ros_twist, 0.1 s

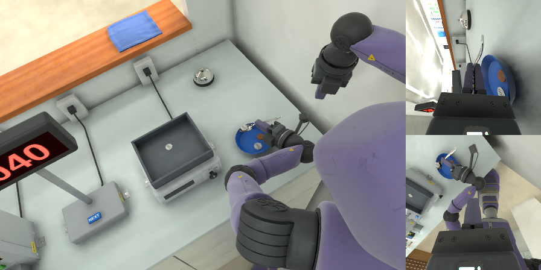R 381 96 297, 5 9 -100, 5 -100 -8, 0. L 429 239 56, 53 82 -23, -20 -14 -97, 2. Camera -67 166 827, 46 27 -85, 27 -95 -15

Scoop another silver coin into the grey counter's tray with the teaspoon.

right_twist: {linear: {x: 0.000, y: 0.000, z: 0.000}, angular: {x: 0.00, y: 0.00, z: 0.00}}
right_gripper: {position: 0.000}
left_twist: {linear: {x: 0.000, y: 0.000, z: 0.000}, angular: {x: 0.00, y: 0.00, z: 0.00}}
left_gripper: {position: 0.000}
